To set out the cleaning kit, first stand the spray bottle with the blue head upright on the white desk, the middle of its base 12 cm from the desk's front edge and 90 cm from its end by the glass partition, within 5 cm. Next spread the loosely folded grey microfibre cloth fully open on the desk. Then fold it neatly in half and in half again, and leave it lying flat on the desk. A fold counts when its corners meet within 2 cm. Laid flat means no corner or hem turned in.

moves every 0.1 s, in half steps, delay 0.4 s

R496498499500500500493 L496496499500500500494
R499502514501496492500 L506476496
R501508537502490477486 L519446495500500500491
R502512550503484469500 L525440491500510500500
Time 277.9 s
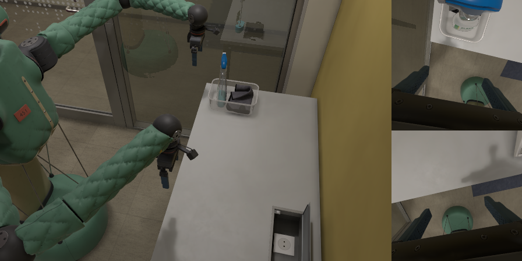C547 R478742419500600500478500403110e384704335 L502744586500600500478500403110e406706667

R500512554504482467493 L523462492500524500500
R502512556504482467500 L523484492501534498500
R502512556506484468493e504518501 L522494494501538498495
R501512558507484466500 L524494492500540500500e529494475
R501508558505484465493 L524494492500540500497e532492472
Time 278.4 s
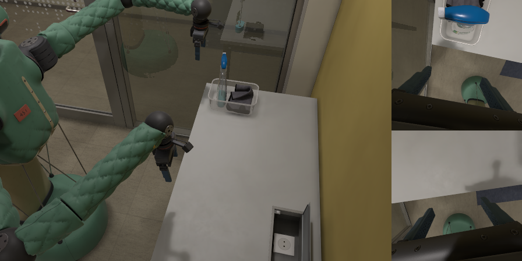C547 R479744425513599501484503401096e384706334 L506736585500600500475500403101e409703665

R501510558504482467500 L523492492500538500500e527494476
R500510556504482467493 L523496492501538498497
R499510558506484468500 L524494492501538498500
R499508558507484466493 L524494492500538500497
R498510559505482465500 L524494492500538500500
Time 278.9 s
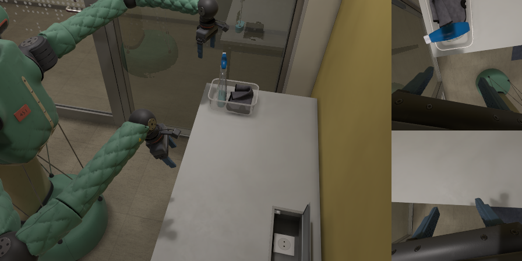C547 R480748442543590510504509401075e383710333 L513734584500600500441500419093e414702661

R499508558504482467493 L523494492501538498500
R498508559504484467500 L524492492501540498500
R497506557505484465493e514546514 L524494492500538500495e529494470
R496508559505482465500e512552513 L524494492500538500500
R496506559504482467493e515552517 L523492492501538498497
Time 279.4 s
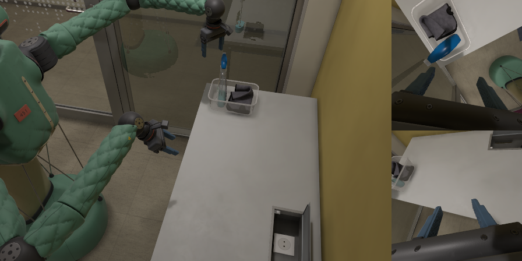C547 R480751458565573522522510403054e385718334 L520733582500600500417500444087e419702656

R494506558506484468500e514560518 L523494492501538498500
R494506558506484468500e512570520 L524496492500538500497
R496504543504486474500e508556518 L524494492500540500500
R496502520e505530510 L523494492501538498500
Re503508503 L516494493501528498500
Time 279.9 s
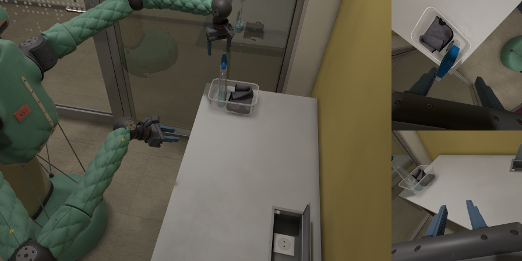C547 R480753472578552534537505407040e388729337 L527733581500600500404500474079e423700652

L506494496500514500500
hold
hold
hold
hold
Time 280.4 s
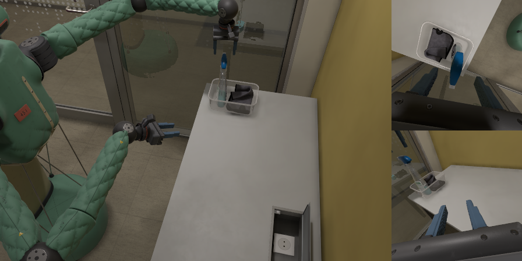C547 R480755481582538542546500411040e389739340 L533733579500600500400500508076e428700647

L497496497
R495494496 L495494496
L493492495
hold
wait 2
L501536498501500498495
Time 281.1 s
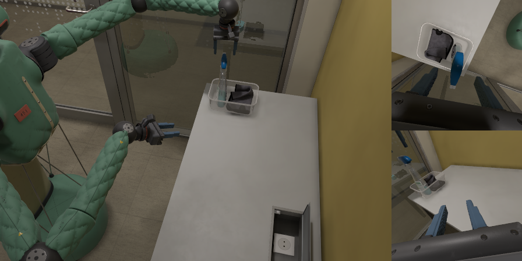C547 R480755481582538542546500411040e389739340 L533732579500600500400500508076e428700647

L501572498501500498490
L500580500
L500564500500500500486e509522493
L496554499
L494548498
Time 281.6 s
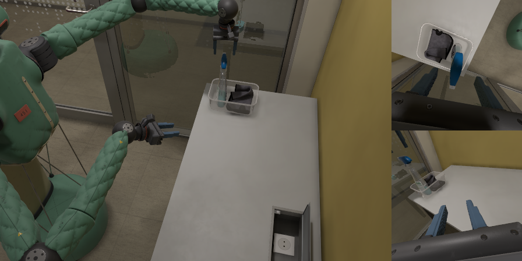C547 R480754481582538542546500411040e389738340 L533734578500600500400500508076e428701647

L496528499
hold
L498496499
L498496499500498500460
L498496499500500500460
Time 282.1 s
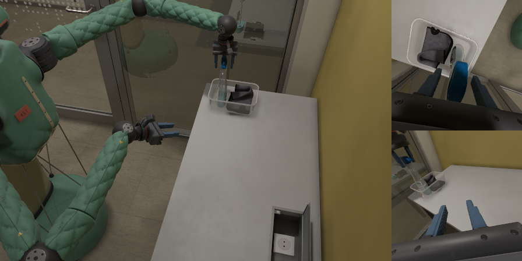C547 R480755481582538542546500411040e389739340 L533753578500600500400500508062e427707649

L496494499500500500460
L496496499500500500460
L496496499500500500466
hold
hold
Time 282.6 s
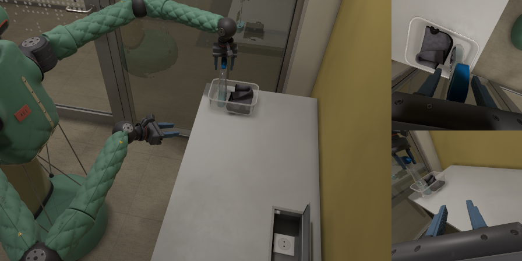C547 R480755481582538542546500411040e389739340 L534754579500600500400500508056e427708649

hold
L498452499
L498410499e514472480
L497386497e512462479
L495388491e517462474
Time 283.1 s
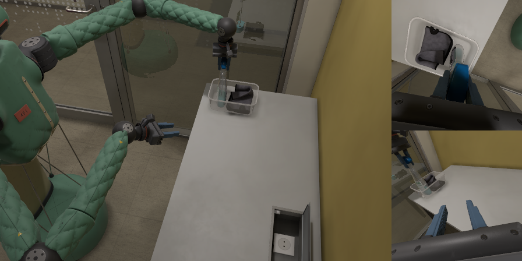C547 R480755481582538542546500411040e389739340 L533754579500600500400500508029e427708649

L492396476501502498500e524466466
L490412453501506498500e529470460
L485448423500510500500e533482455
L479480400500514500500e539494449
L475500389500514500500e540498447
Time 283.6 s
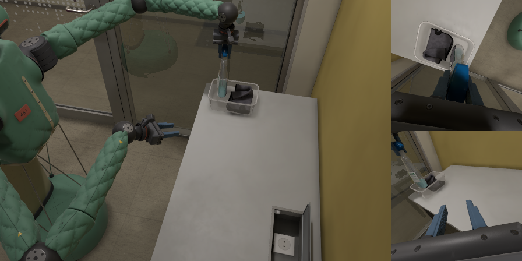C547 R480754481582538542546500411040e389738340 L533737579500600500400500508029e428700647

L474502387500516500500e542498441
R496496499 L475502389500516500500e540498441
L475504389500514500500e542500437
L475504389500514500500e541500434
L477502390500514500500e544502427
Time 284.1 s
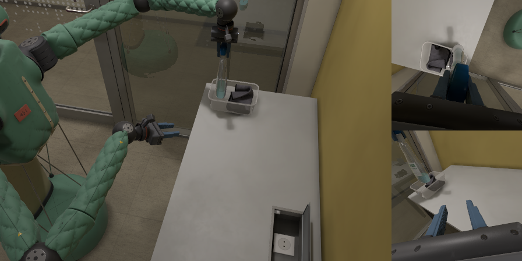C547 R480755481582538542546500411040e389738340 L530724561500600500401500516029e434695638

L477502390500516500500e543502424
L475502387500516500500e542502420
L475504387500514500500e538502420
L475504389500514500500e537502418
L474504387498516499500e536502413
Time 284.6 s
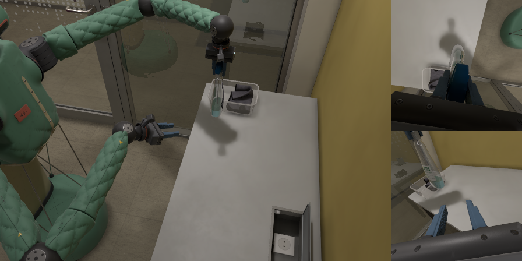C547 R480755480582538542546500411040e389739340 L524726529500600500405500530029e443694624

L475504387498516499500e536506409
L477506390500514500500e532506407
L476506392500514500500e528502406
L475508389500514500500
L475508389500516500500
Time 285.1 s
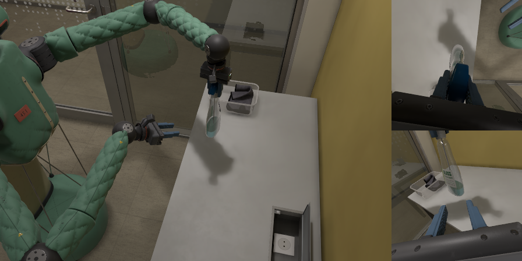C547 R480755480582538542546500411040e389738340 L519728503500600500409500542029e451692606

L477508390501516498500
L476510392499514497500e517506397
L476512392498514499500e513508396
L475510394500514500500e510512392
L474510391500516500500e507518389
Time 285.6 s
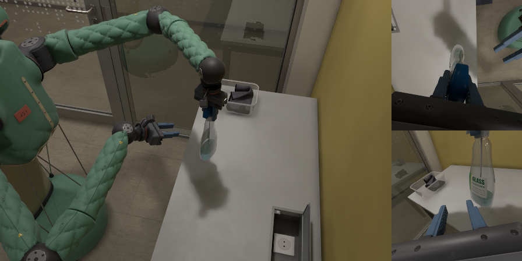C547 R480755480582538542546500411040e389738340 L512731470500600500417500555029e458693584

L477510394500514500500e501512389
L479512395498514499500e497514387
L477510394498514499500e493516386
L474510391498516499500e488518382
L475508394501516498500e482518377
